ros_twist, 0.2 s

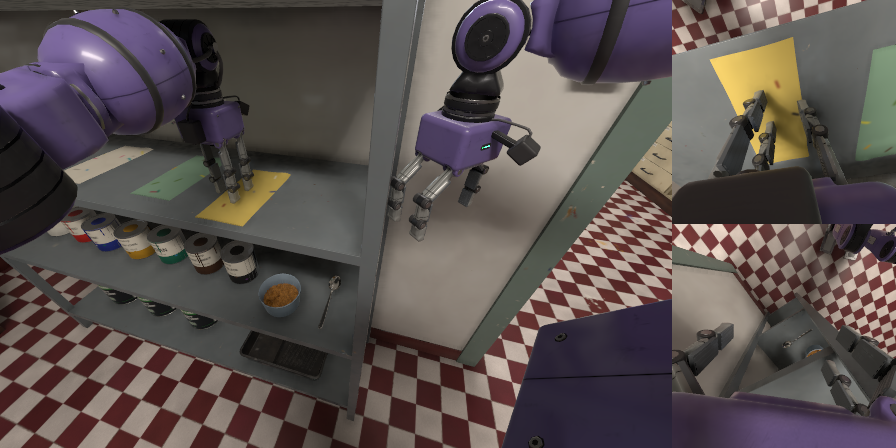R 436 -361 971, 0 0 -100, 0 100 0, 128. L 752 -73 952, -1 0 -100, 71 70 -1, 42. Camera 214 -42 1231, 68 -38 -62, -48 -87 0

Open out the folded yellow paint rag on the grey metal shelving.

right_twist: {linear: {x: 0.000, y: -0.001, z: 0.000}, angular: {x: 0.00, y: 0.00, z: 0.00}}
right_gripper: {position: 0.128}
left_twist: {linear: {x: 0.065, y: -0.007, z: -0.004}, angular: {x: 0.00, y: 0.00, z: 0.00}}
left_gripper: {position: 0.042}
